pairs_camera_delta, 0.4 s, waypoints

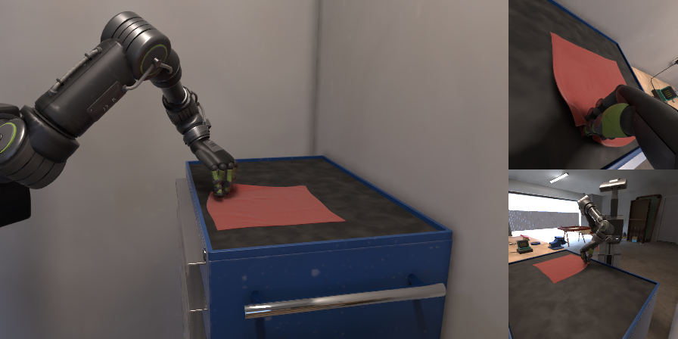R -75 49 1038, -1 97 25, 84 15 -53, 0, tips 16 43 113, 25 56 111, 6 56 115, -11 51 111, -27 74 99. Camera 428, 0 -97 -25

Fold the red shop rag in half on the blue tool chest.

position x=+10 y=-19 z=-5 rotation rx=-0.1 ry=-3.8 rz=-0.5 thumb thumb_x=+2 thumb_y=+13 thumb_z=-4 index index_x=-1 index_y=-5 index_z=-2 middle middle_x=+0 middle_y=-4 middle_z=-2 ring ring_x=+0 ring_y=+1 ring_z=+0 little little_x=+0 little_y=-4 little_z=+0
